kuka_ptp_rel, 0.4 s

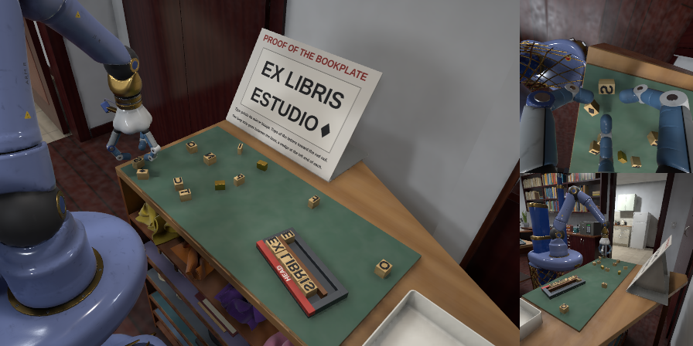R joints -66 20 -28 121 14 42 40, 343 250 49, 0 -1 -100, 98 -19 0, 40, tips 0 -28 132, 25 14 133, -24 14 133. Torso joints 452. Base. Camera 55 -555 642, 51 59 -62, 77 -64 4

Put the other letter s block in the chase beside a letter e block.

PTP_REL {A1 0.42, A2 0.86, A3 0.48, A4 0.28, A5 0.63, A6 -1.04, A7 -0.50}
GRIP(40.3)
